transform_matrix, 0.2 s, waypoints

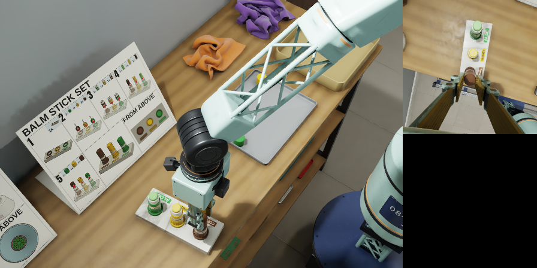R 618 -420 132, 0 0 -100, -99 -15 0, 32. Camera 1027 -110 1194, -47 -35 -81, -61 79 1
matrix: 0.151 -0.988 -0.001 0.618 -0.988 -0.151 0.003 -0.420 -0.003 0.000 -1.000 0.132; gripper: 0.032

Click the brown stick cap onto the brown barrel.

matrix: 0.151 -0.988 0.000 0.618 -0.988 -0.151 0.002 -0.420 -0.003 0.000 -1.000 0.127; gripper: 0.000
